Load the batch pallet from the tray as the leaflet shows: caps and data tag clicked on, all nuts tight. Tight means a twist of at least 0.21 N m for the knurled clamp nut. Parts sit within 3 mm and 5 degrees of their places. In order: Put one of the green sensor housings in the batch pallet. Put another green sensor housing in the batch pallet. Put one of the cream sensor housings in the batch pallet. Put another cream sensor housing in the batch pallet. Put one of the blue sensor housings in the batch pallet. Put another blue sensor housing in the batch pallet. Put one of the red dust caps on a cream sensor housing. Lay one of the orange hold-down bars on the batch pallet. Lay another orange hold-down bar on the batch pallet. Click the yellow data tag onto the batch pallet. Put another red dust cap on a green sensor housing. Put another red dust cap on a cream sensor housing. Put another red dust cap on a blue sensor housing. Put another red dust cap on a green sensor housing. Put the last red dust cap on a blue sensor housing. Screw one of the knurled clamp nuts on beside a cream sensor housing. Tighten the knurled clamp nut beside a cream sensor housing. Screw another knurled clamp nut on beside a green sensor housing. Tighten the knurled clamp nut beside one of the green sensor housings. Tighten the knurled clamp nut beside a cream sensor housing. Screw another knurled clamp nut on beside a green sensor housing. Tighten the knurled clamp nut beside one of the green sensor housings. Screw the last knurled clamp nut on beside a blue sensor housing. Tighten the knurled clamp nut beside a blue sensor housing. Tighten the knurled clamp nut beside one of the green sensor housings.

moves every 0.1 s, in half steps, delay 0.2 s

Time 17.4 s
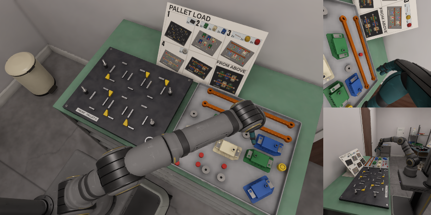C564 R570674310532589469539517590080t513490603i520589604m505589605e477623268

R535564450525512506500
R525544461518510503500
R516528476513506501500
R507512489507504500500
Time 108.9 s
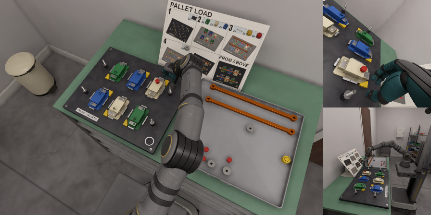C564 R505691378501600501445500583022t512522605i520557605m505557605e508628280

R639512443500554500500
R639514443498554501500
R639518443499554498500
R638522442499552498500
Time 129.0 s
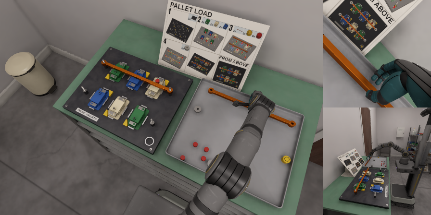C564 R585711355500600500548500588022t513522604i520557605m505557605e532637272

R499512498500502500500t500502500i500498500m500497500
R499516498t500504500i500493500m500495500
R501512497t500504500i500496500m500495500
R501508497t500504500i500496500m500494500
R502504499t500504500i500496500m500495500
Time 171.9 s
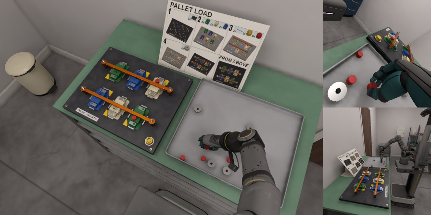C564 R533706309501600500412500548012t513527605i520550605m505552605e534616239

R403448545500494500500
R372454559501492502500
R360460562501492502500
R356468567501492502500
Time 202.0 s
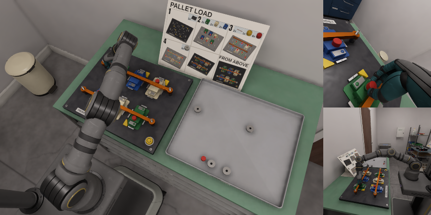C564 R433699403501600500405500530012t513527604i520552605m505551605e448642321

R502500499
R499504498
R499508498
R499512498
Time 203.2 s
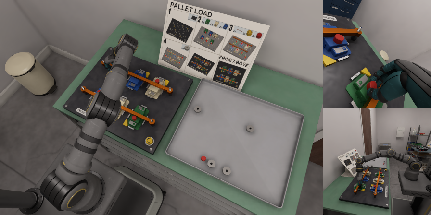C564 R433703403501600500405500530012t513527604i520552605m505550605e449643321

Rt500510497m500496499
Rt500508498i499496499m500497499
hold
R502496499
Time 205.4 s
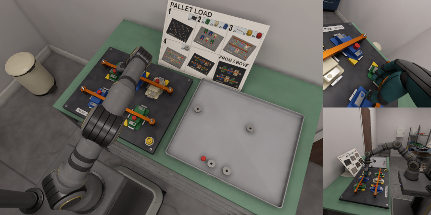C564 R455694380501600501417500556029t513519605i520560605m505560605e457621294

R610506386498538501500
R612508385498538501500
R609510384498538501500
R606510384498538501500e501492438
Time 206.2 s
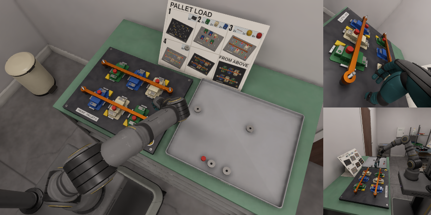C564 R493697339501600501451500587030t513518605i520561606m505561605e457615270

R609514389498540501500
R608516387500540500500
R605516389499538498500
R594520401499536498500
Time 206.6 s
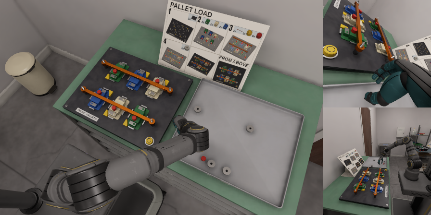C564 R511699319500600500473500596030t513518605i520561606m505561605e460618263

R578524418499530498500
R553528445500522500500
R533526465500514500500
R515518486
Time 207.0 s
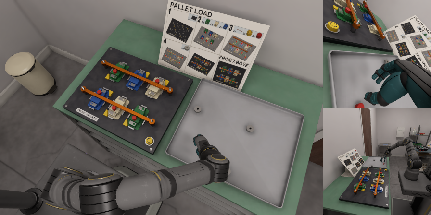C564 R527703302500600500493500600030t513518605i520561606m505561605e465623258

hold
hold
hold
hold
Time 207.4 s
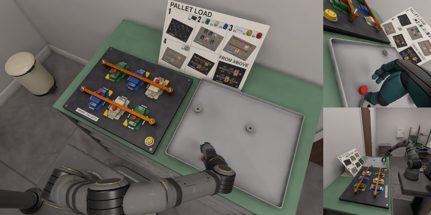C564 R530705299500600500498500600030t513518605i520561606m505561605e466624257

hold
R499500503
R498500504
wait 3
R500516500
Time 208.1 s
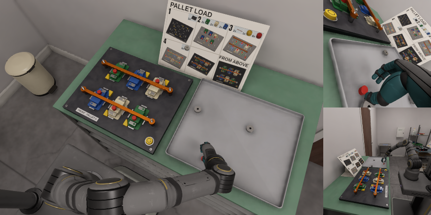C564 R530705300500600500498500600030t513518605i520561606m505561605e466624257

R498532501
R498542501
R501536502t500504500i500497500m500497500
R501526502t500509500i500491500m500491500
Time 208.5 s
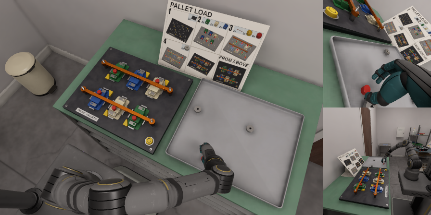C564 R530710300500600500498500600030t513518605i520561606m505561605e467626257

R501516502t500508500m500492500
R500510500t500506499i499497499m500497499
Rt500501500i500497500m500498500
Rt500502500i500498500m500498500
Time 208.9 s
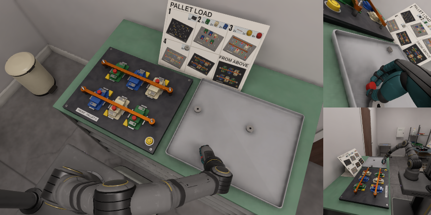C564 R530713300500600500498500600015t513526605i520553605m505553605e468628256

Rt500506498i499495499m500496499
Rt501512496i499494498m500494497
Rt501514495i499493497m500494497
Ri499493498
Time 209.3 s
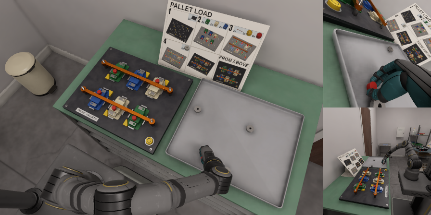C564 R530714299500600500498500600012t513527604i520552605m505552605e469628256

R501498502m499494498
R501494502t502512496
R501490502
R498482501
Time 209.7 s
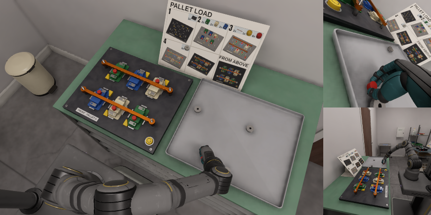C564 R530714300500600500498500600011t513528604i520552605m505552605e469628256

R498470501
R500464500
R500466500
R500476500
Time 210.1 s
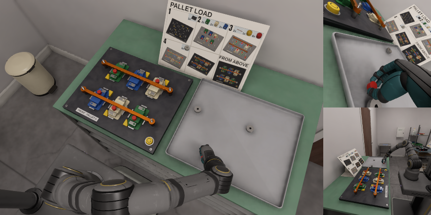C564 R530709300501600500498500600011t513528604i520552606m505552605e467626257

hold
hold
hold
hold
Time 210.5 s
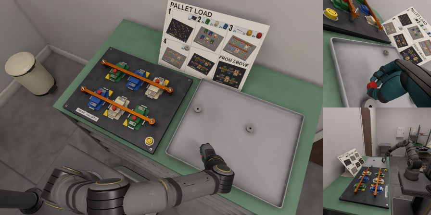C564 R530706299500600500498500600011t513528604i520552606m505552605e466624257

R489492516500496500500
R476484537500490500500
R452476570500482500500
R433476596500474500500t500511497
R420476617500470500500
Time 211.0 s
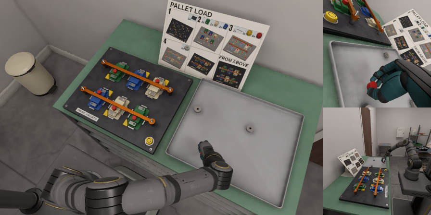C564 R526704304501600500493500600011t513528604i520552606m505552605e464622259

R412478624500468500500
R412478626500470500500
R412480626500470500500
R413482625500470500500
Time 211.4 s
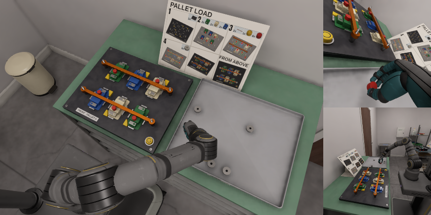C564 R512700325501600500475500597012t512527604i520551605m505551605e461618266

R413482625500468500500
R412482624500470500500
R413480625501470502500
R411484625501470502500
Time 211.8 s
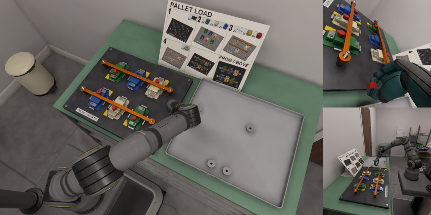C564 R497697347501600500458501591012t512527604i520551605m505551605e460618275

R412486626501470502500
R410488627500468500500
R412490626502468499500
R412494626502468499500
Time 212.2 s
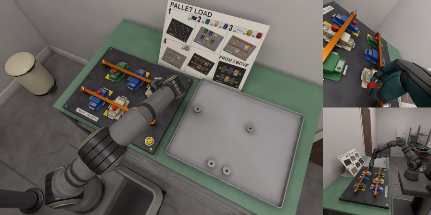C564 R481695369500600500442501581011t512527604i520551605m505551605e461621287

R414500623502470499500
R423510610500474500500
R439520590500478500500
R461526558503486501500t502512496i498493497
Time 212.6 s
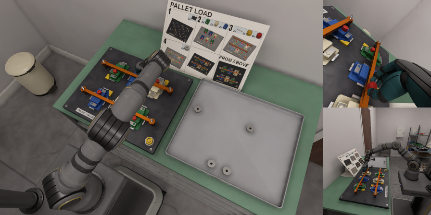C564 R466694391501600500428501569011t512527604i520551605m505551605e459630304

R481526531503492501500
R493518511
R499508503
hold
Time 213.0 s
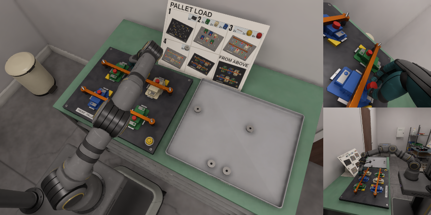C564 R461699398500600500423500564012t512527604i519551605m505551605e458637311

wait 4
R502498499
R502498496
hold
hold
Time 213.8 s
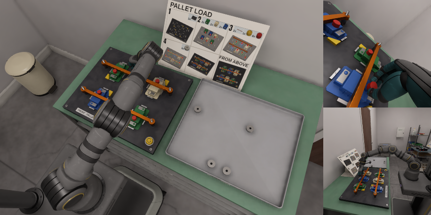C564 R461699398500600500423500564012t512527604i519551605m505551605e458637311

hold
R500504500
R498508501
R498512501
R498514501
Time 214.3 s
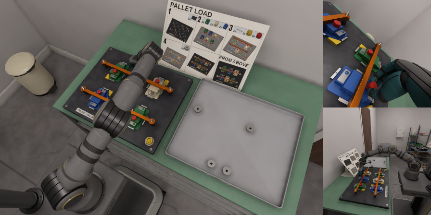C564 R461699398500600501423500564012t512527604i519551605m505551605e458637311

R500516500
R499516498
R500514500
R500508500
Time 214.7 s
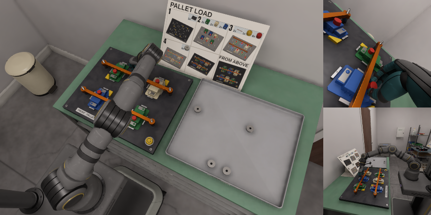C564 R461702398500600500423500564012t512527604i519551605m505551605e458638311

R500502500
R500498500499498498500
R500494500
R500494500
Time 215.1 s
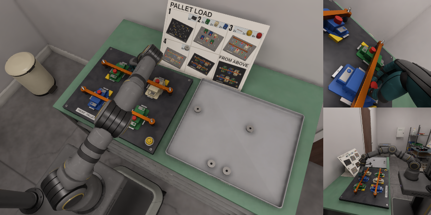C564 R461703398500600501423500564011t512527604i519551605m505551605e458638311

hold
R502494499
Rt500513496m501496498
hold
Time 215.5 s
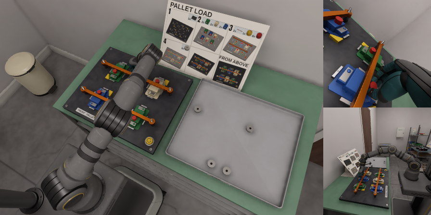C564 R460702398501600500423501563012t513527604i519551605m505551605e458638311

hold
R500500500
R500502500t500509498i500495499m500496499
R500504500t500503499i500498499m500499499
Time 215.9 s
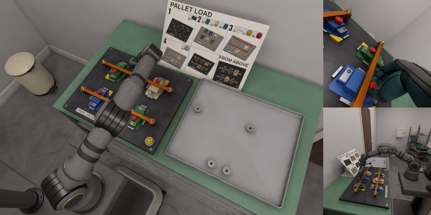C564 R461702398501600500423501563012t512527604i519551605m506552605e458638311

R499498498t500499500i500501500m500501500
R501480497t500499500m500501500
R506460494500502500500t500498500i499502500m500502500
R530444481500512500500t500498500i500503500m500502500
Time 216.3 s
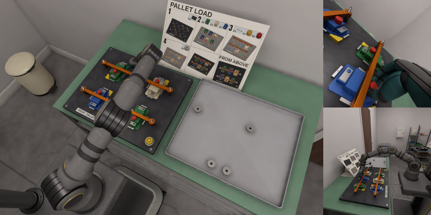C564 R460702398501600500423501563015t512525604i520553605m506553605e458638311

R559444463501522502500t500497500m500503500
R593456441501534502500i500502500
R614472426500542500500t501498500i500502500m500502500
R626486418498546501500t501493500i500508500m500507500
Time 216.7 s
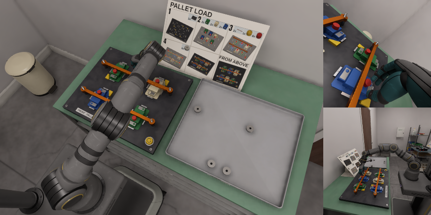C564 R469693393501600501430500571020t512523604i520556605m506556605e459632305

R629494416498546501500t501491500i500509500m500509500
R629500416500544500500
R628504415500544500500i500504500
R628510415500546500500t500498500
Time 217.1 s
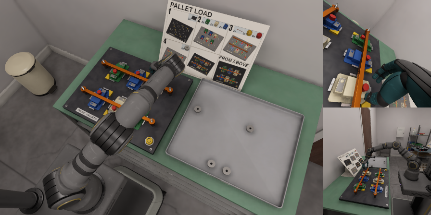C564 R491691379500600500452500588036t513515604i520564605m506564605e463627294

R628516415500546500500
R628524417499546498500
R623534421499544498500
R602546436499536498500
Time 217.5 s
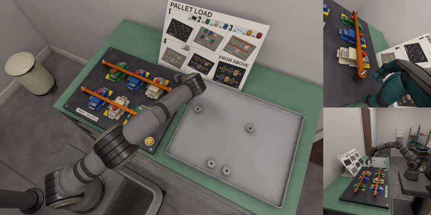C564 R513694364500600500477500597040t513513604i520566605m506565605e467628286

R574556453500528500500
R542554473500516500500
R520542487
R507526496499504498500
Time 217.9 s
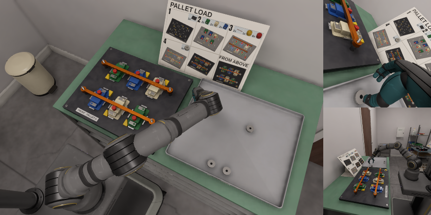C564 R528702354500600500496500600040t513513604i520566605m506565605e472633284

hold
hold
R500498500500500500500
hold
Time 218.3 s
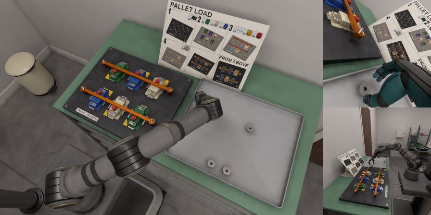C564 R529706354501600500498501600040t513513604i520566605m506565605e472634284

hold
R497516499
R497532499
R497542499
R499536498t500503500i500498500m500497500
R499524498t500509500i500492500m500492500
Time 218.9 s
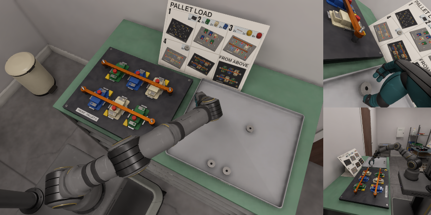C564 R528709353501600500498500600040t513513604i520566605m506565605e473636284

R500516500t500512500i500488500m500488500
R500508500t500512500i500489500m500488500
R500506500t500504500m500499500
Rt500505498i500500499m499499498
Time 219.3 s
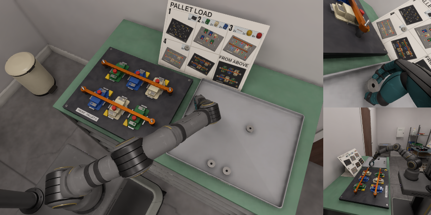C564 R528713353501600500498500600024t513520605i520558605m506557606e474637284

Rt501511497i499498499m499497498
Rt501514496i499496498m500494498
Ri499494498
R498500501t501513496i499493498m500493498
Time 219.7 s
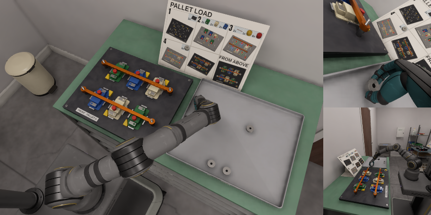C564 R528714353501600500498500600023t513522604i520558605m506557605e474637284

R498496501
R498492501
R500482500
R500468500
R500462500
R500464500
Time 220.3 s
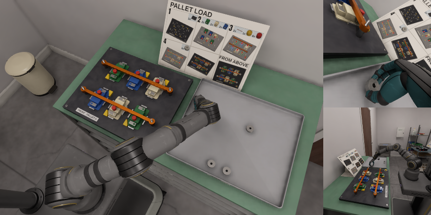C564 R528712353501600500497500600023t513522604i520558605m505557605e473636283

R501474502
hold
hold
R500498500
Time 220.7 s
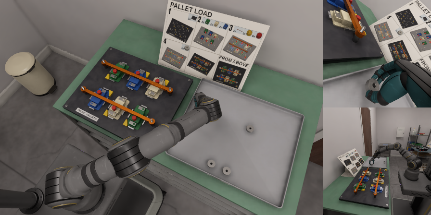C564 R528706353501600500497500600023t513522604i520558605m505557605e472634283

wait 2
R492482505500502500500
R478464514500506500500
R449446532500512500500
R420440550500520500500
